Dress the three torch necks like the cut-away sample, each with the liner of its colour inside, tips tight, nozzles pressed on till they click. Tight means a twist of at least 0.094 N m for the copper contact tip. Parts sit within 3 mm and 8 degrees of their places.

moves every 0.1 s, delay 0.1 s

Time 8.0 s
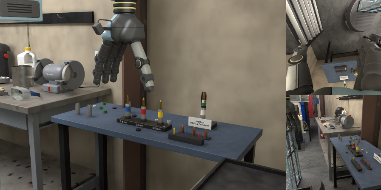C512 R487532454500600499431501572152t500408676i530590678m500590678r470590678e460361503

hold
Ri500503499r500503499
Ri500513494r500513494
Ri500520490r500520490
Ri500527483r500527483
Ri500521485r500521485
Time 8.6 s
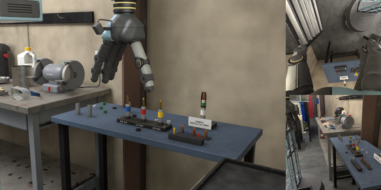C512 R487532454500600499431501572152t500407676i530615665m500590678r470615665e460361503

Ri500513490r500513490
Ri500507494r500507494
hold
hold
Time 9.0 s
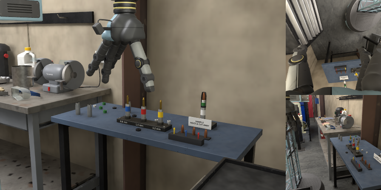C512 R487532454500600499431501572152t500407676i530623658m500590678r470623658e460361503

Ri500502498r500502498
R501500502i500503497r500503497
R504500504500500499500
R507500507499499498500
R510499509499499497500
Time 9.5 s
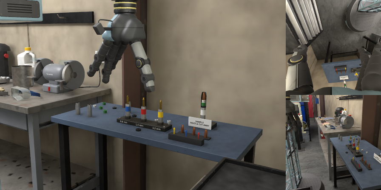C512 R488532455501600499431501572152t500407676i530622659m500590678r470622659e460361504

R513499512499498497500e501498509
R515499515499498496500e501499511
R517499518499498496500e501498512
R518498520499498495500e499497511
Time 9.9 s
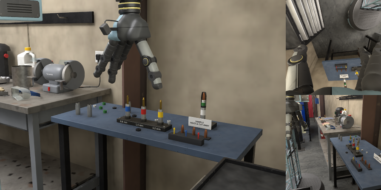C512 R494532460506600498429506570152t500407676i530622659m500590678r470622659e460361508

R520497522498498495500e499496512
R521498525498498494500e499496514
R522498528498498494500e499496515
R521497529497498494500e498496516
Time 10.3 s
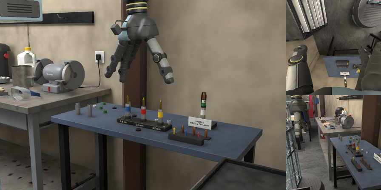C512 R503531471514599495427513568152t500407676i530622659m500590678r470622659e460359514

R521496532497497494500e497494517
R519495534497497494500e497494518
R518495536497498495500
R516494537496498496500e495494519
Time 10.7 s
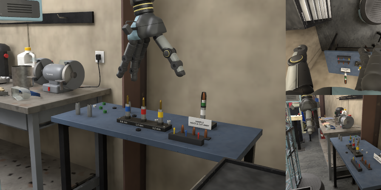C512 R510529482521598492427521565152t500407676i530622659m500590678r470622659e459357522

R513494538496498496500e494494520
R510494538496498496500e494494520
R508494538496498497500e494494520
R506493536495498498500
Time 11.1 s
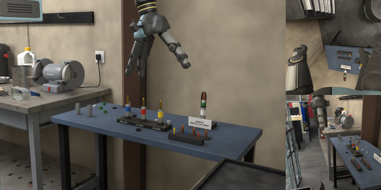C512 R516527497526596487426528562152t500407676i530622659m500590678r470622659e457355530

R505492534496498498500e492493517
R503491532496499499500e491493514
R501491528497499499500e491493512
R500490529497499500500e490493515
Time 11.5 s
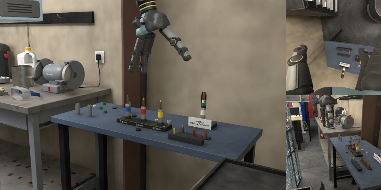C512 R517524509529594483426533558152t500407676i530622659m500590678r470622659e454352536

R499490532497499501500e490492514
R496492529498499502500e492494511
R494492528498499502500e491494511
R492492528499499503500e491493510
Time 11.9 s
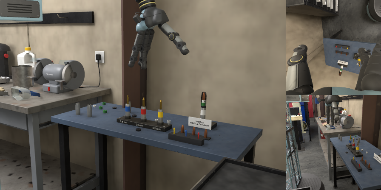C512 R516520522528594480424534556152t500407676i530622659m500590678r470622659e450350542

R491492529499499504500e491494509
R490492528500499504500e491494507
R490493528501499504500e491495506
R489493527501499504500e491494505
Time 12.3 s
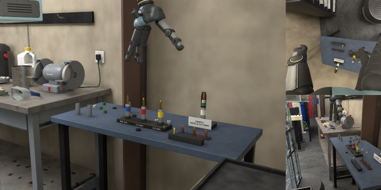C512 R512516535523595480422530555152t500407676i530622659m500590678r470622659e446347546

R488493528502499505500e492495505
R488493529502499505500e492495504
R488493528503498505500e492495504
R488493527503498505500e492495503
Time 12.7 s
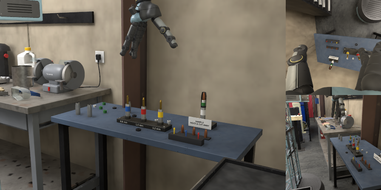C512 R508514545518597482420525554152t500407676i530622659m500590678r470622659e442345549

R487494528504498505500e493495503
R487494528504498505500e493496503
R487494527504498505500e493496503
R487494526504498505500e494496502
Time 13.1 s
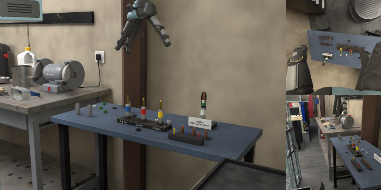C512 R502512556512598487417517553152t500407676i530622659m500590678r470622659e439343551

R487494525504498505500e494496501
R488494524504498504500e495497501
R488495522504498504500e495497501
R489495520504498504500e496497501
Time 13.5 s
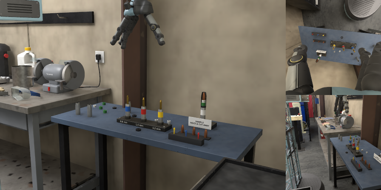C512 R496509567506600493414509551152t500407676i530622659m500590678r470622659e436341552

R490496519504498503500e496498501
R492496517503498503500e496498500
R492496514503498503500e497498500
R494496512503498502500e497498500
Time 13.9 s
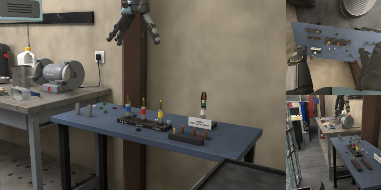C512 R493507574502600497413503548152t500407676i530622659m500590678r470622659e435341553

R495497509503499502500e498498500
R496498507e499500500
R497499505
hold
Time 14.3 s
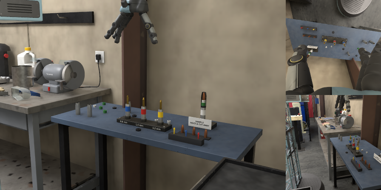C512 R491506577500600500412500548152t500407676i530622659m500590678r470622659e434340553

hold
hold
hold
R500502500
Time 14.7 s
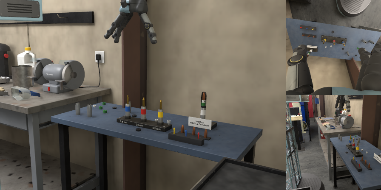C512 R491506578500600500412500548152t500407676i530622659m500590678r470622659e434340553

R500505500e500506499
R500510500e500510499
R500514499e499515499
R500517500e499518499
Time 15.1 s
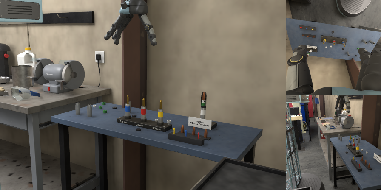C512 R491509578500600500412500548152t500407676i530622659m500590678r470622659e434344553

R500521500e500522499
R500525500e502524500
R500528500e504525502
R500527500e504525502
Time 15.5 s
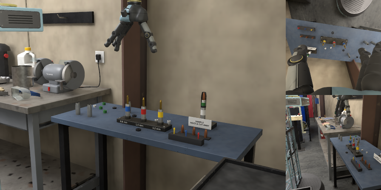C512 R491519577500600500412500548152t500407676i530622659m500590678r470622659e435353553

R500524500e501523501
R500521500e499522500
R499522500e499522500
R500522500e500522500
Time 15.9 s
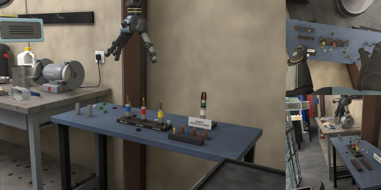C512 R491528577500600500412500548152t500407676i530622659m500590678r470622659e435362553

R500522500e500522499
R500522500e500522499
R500521500e499522500
R500521500e499522500
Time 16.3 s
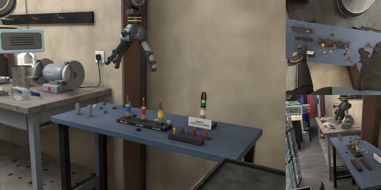C512 R491538577500600500412500548152t500407676i530622659m500590678r470622659e435371553

R500522500e500522500
R500522500e500522500
R500522500e500522500
R500523500e500523500
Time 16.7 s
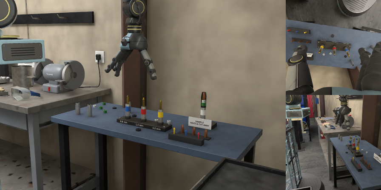C512 R491546578500600500412500548152t500407676i530622659m500590678r470622659e435380553

R499522500e500523500
R500523500e500523500
R500521500e499522500
R500523500e500523500
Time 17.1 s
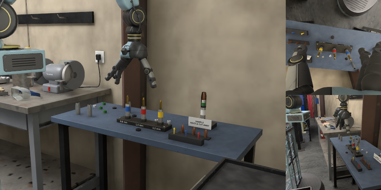C512 R491555578500600500412500548152t500407676i530622659m500590678r470622659e435390553

R500522500e500522500
R500522499e500522500
R500521500e499521499
R500523500e500523500
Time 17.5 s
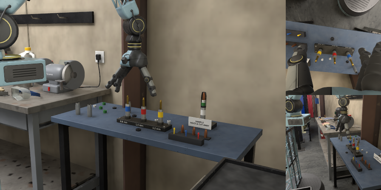C512 R491565577500600500412500548152t500407676i530622659m500590678r470622659e435398553

R500523500e500523500
R500523500e500523500
R500522500e499522499
R499523500e500523500
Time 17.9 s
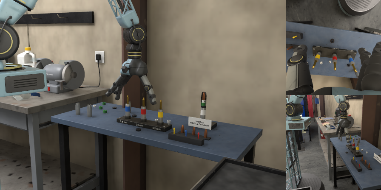C512 R491574578500600500412500548152t500407676i530622659m500590678r470622659e435408553

R500522500e500522500
R500521500e500521500
R500519500e498520499
R500515500e495519498
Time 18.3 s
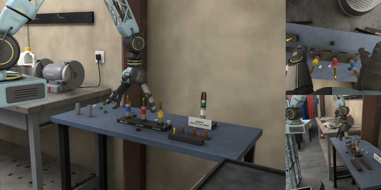C512 R491582578500600500412500548152t500407676i530622659m500590678r470622659e435416553

R500511500e496514499
R500506500e498508500
Re501503500
hold
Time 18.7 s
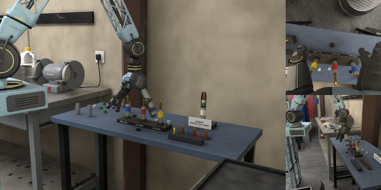C512 R491586578500600500412500548152t500407676i530622659m500590678r470622659e434420553

hold
R500502500t500502500i500503498m500498500r500503498
R501503501t500506500m500494500
R501504502t500509500m500491500
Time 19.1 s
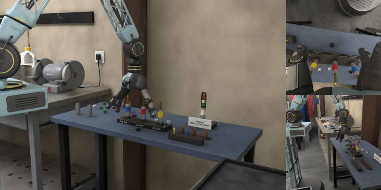C512 R491587578500600500412500548152t500409676i530623658m500589678r470623658e434420553

R502504502t500510500m500491500
R502505503t500510499m500491499
R502506503t500508499m500490499
R502507504t500507500m500490500
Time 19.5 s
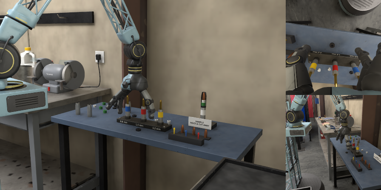C512 R492589579500600500412500548128t500423676i530625657m500574678r470625657e436422554

R502508504t500506500m500490500
R503509504t500507500m500489500
R504510504t500507500m500489500
R504511505t500508500m500489500
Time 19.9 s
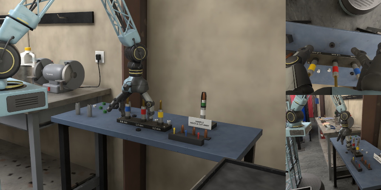C512 R493592580500600500412500548107t500430676i530625657m500561678r470625657e439424556

R503511505t500508499m500489500
R502511504t500509499m500489499
R502510503501500500500t500509500m500489494
R502510503t500509500m500489489
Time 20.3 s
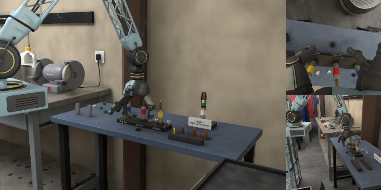C512 R494596582500600500412500548087t500438676i530625657m500549677r470625657e443427557

R502509503t500509500m500489486
R501508502t500509500m500490488
R500508501t500509496m500490493
R500507500t500510491m500497498
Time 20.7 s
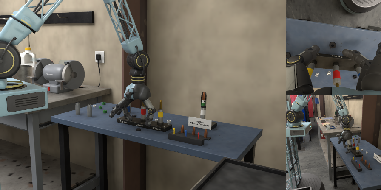C512 R495600583500600501412500548062t500448676i530625657m500533661r470625657e445430558

R500507500t500511486m500497499
R500505500t500511486m500497500
R500505500t500510490
R500503500t500508495
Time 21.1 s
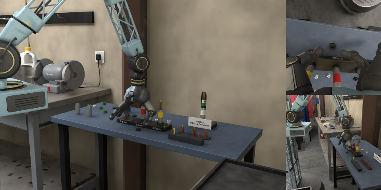C512 R495602583500600501412500548040t500465659i530625657m500528660r470625657e447431559

R500503500t500497504i500499501m500496498r500499501
Rt500502503i500495505m500487495r500495505
Rt500497500i500501500m500501500r500501500
Rt500502498i500501499r500501499
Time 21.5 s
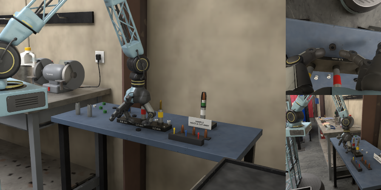C512 R495603583500600501412500548031t500466660i530623659m500521657r470623659e447432559

Rt500503498
Rt500504499i500502498r500502498
R500503500
R500510500
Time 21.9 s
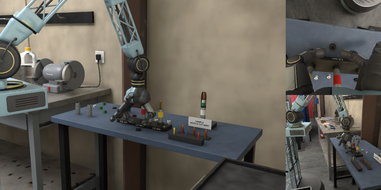C512 R495603583500600501412500548035t500469658i530622659m500527660r470622659e447432559

R500514500t500504500i500502498m500497501r500502498
R500514500t500504498i500501499m500494498r500501499
R500512500t500501500i500502498m500499500r500502498
R500512500t500501500m500497499e506508509
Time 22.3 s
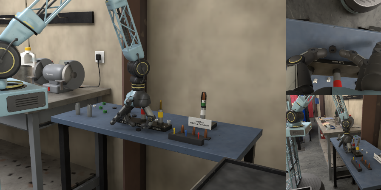C512 R495608583500600501412500548028t500472657i530621660m500524659r470621660e451435561

R500509500t500500501i500504496m500502501r500504496e504506508
Re501503504
Ri500505496r500505496
Ri500503497r500503497
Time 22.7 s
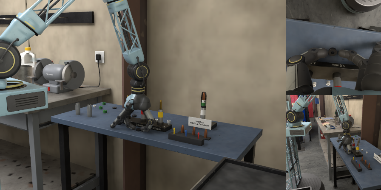C512 R495611583500600501412500548029t500473657i530622660m500525660r470621660e452437563

Rt500499501
Rt500501501m500499501
R500499500t500505501m500496501
R500497500
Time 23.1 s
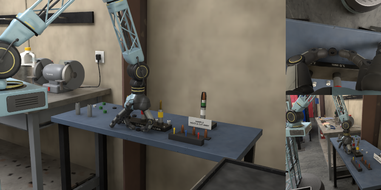C512 R495611583500600501412500548027t500474658i530624657m500524660r470624657e451437563

R500497500m500495500
R500498499t500504500m500494500
Rm500495500
Rt500499499m500499499
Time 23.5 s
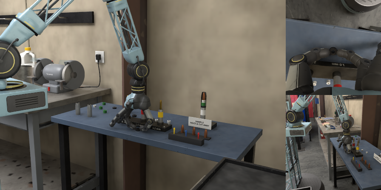C512 R495610583500600501412500548018t500478659i530624657m500519661r470624657e451436562

Rt500500498i500498502m500496497r500498502
Rt500501498i500493506m500495497r500493506
Rt500503498i500493506m500495498r500493506
Rt500503499i500492506r500492506
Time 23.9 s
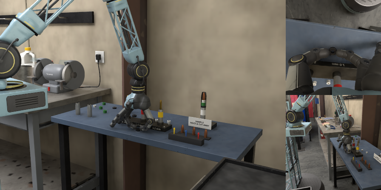C512 R495610583500600501412500548017t500477657i530619662m500517659r470619662e451436562

Ri500492506r500492506
R500498500t500504499i500492506r500492506
R500495500i500492505m500495499r500492505
R500487500i500492505m500495498r500492505
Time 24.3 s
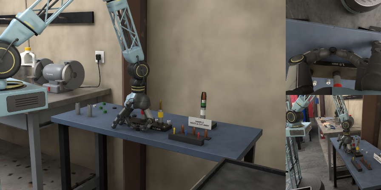C512 R495609583500600501412499548016t500478658i530610668m500518660r470610668e451435562

R500479500i500492505m500494498r500492505
R500467500t500504498i500492505r500492505
R500456500i500492504r500493504
R501449500500504500500
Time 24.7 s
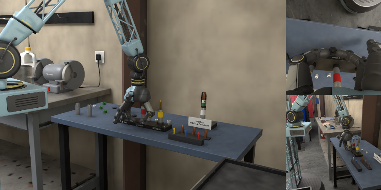C512 R495597583500600501412500548016t500478658i530600674m500517660r470600674e443428558

R501449500501510501500
R503455501502516501500i500497501m500494497r500498501
R504461501503519501500
R505466502503520501500
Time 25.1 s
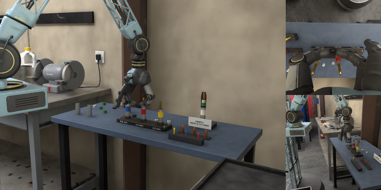C512 R496578583500600503423498564016t500478658i530596676m500517660r470598675e430418552

R506470502503520502500
R508473503503520502500
R511476504503520502500
R515482506503520502500
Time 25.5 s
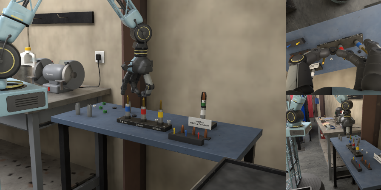C512 R499567584500600508444494582016t500478658i530595676m500517660r470598676e424414550

R520491509503519502500
R520500513503518502500
R517504518503518502500
R507505523504519502500
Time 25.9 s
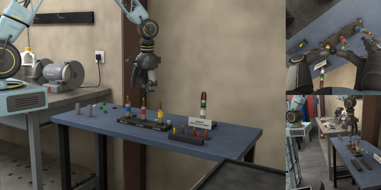C512 R506565589499599512468489594016t500478658i530595676m500517660r470598676e428417553

R497505528504520502500e500504515
R488508528503519502500e497502516
R485511527503516502500e497502515
R488513519502511502500
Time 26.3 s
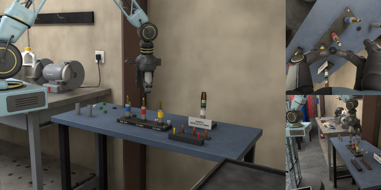C512 R503568601500599516493484598016t500478658i530595676m500517660r470598676e428418559

R493515510502506501500
R498512504501503500500
hold
hold
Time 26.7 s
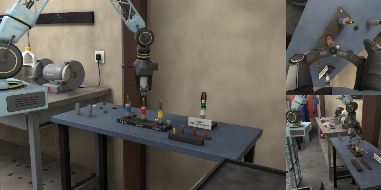C512 R501573603500598518500482598016t500478658i530595676m500517660r470598676e429420561

hold
hold
hold
R499502499503500502500
R500503499505499503500
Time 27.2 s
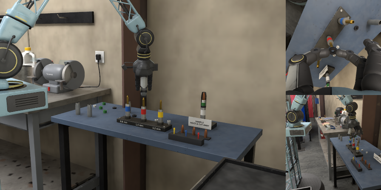C512 R501573603500598518500482598016t500478658i530595676m500517660r470598676e430420560

R501504498504499503500
R501504499
R499504500
R500504500
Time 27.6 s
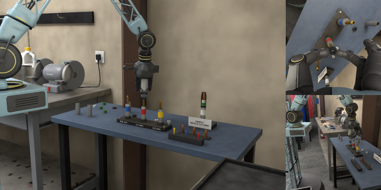C512 R501575603497597522499478598016t500478658i530595676m500517660r470598676e433421558

R500504499
R500504499
R500504499499500500500
R500503499498500500500
